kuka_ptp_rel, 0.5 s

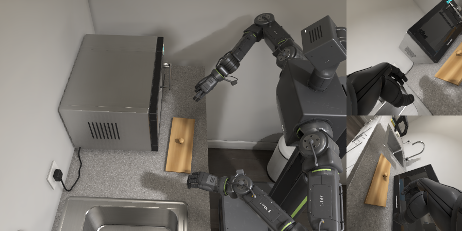R joints 37 82 -57 140 35 -38 14, 427 -216 1071, 46 -10 -88, 54 82 19, 44, tips 12 11 105, 20 67 105, 6 68 105, -8 34 55, -18 33 50. L joints 44 84 -75 138 -6 -36 83, 444 225 1063, 44 -16 -88, -83 30 -47, 32, tips 13 -17 105, 18 -62 105, 3 -62 105, -10 -62 102, -23 -64 92. Torso joints 845. Camera 523 768 2133, 2 -63 -78, -100 -4 1

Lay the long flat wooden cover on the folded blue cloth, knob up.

R: PTP_REL {A1 -0.08, A2 0.49, A3 0.08, A4 0.34, A5 0.01, A6 0.19, A7 0.19}
R: GRIP(44.4)
L: PTP_REL {A1 -0.03, A2 0.05, A3 -0.01, A4 0.12, A5 -0.10, A6 -0.08, A7 0.05}
L: GRIP(32.4)
